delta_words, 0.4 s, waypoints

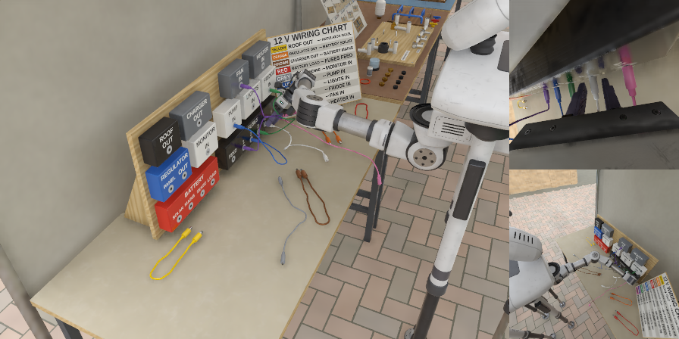R 19 985 1579, -63 76 -16, 41 50 77, 28. Base. Camera 1051, -3 61 79, 100 4 0

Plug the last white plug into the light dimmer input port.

R right 41 up 30 tipaway 0 B500500500
